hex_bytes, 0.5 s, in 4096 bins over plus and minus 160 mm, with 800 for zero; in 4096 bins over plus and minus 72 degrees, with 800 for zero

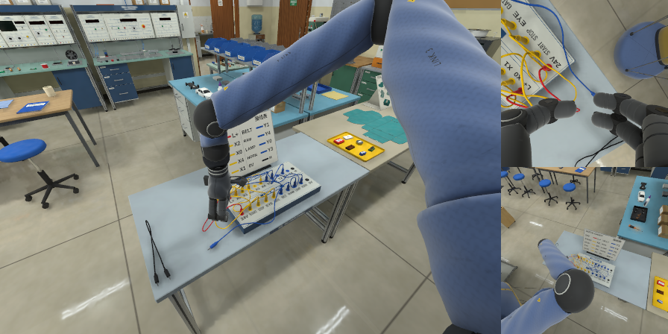R -96 570 471, 1 100 0, -14 0 -99, 21, tips 0 -23 158, 15 21 160, -15 21 160. Base. Head -13 38. Camera 751, 0 62 78, 100 0 0

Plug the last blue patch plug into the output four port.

6B3950A618087FC43FDBB800800800800800800800800800800800800800800
